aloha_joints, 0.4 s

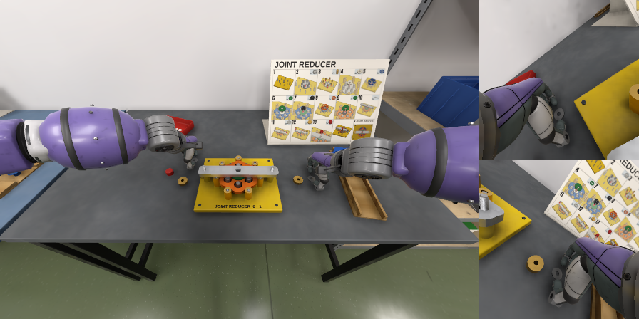R joints 131 63 -123 121 43 -53 78, 507 -239 -2, 0 0 -100, 100 0 0, 21, tips 17 22 107, 17 72 107, 6 44 74, -10 40 66. L joints 118 46 -107 102 49 -56 73, 591 165 -3, 0 0 -100, -100 1 0, 21, tips 16 -22 107, 16 -73 108, 6 -44 74, -10 -41 66. Torso joints 381. Base. Head 0 45. Camera 183 0 413, 71 0 -71, 0 -100 0
[2.068, 0.795, -1.860, 1.774, 0.847, -0.985, 1.274, 0.22, 0.016, -0.022, 0.107, 0.016, -0.073, 0.108, 0.006, -0.044, 0.074, -0.010, -0.041, 0.066, 2.286, 1.105, -2.152, 2.104, 0.743, -0.921, 1.362, 0.22, 0.017, 0.022, 0.107, 0.017, 0.072, 0.107, 0.006, 0.044, 0.074, -0.010, 0.040, 0.066, 0.381, 0.000, 0.000, 0.000, -0.001, 0.785]

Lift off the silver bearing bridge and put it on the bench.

[2.120, 0.805, -1.867, 1.798, 0.893, -1.005, 1.259, 0.22, 0.016, -0.022, 0.107, 0.016, -0.072, 0.108, 0.006, -0.044, 0.074, -0.010, -0.041, 0.065, 2.335, 1.121, -2.141, 2.127, 0.804, -0.950, 1.321, 0.22, 0.017, 0.022, 0.106, 0.017, 0.072, 0.107, 0.006, 0.044, 0.074, -0.010, 0.040, 0.066, 0.382, 0.000, 0.000, 0.000, 0.001, 0.784]
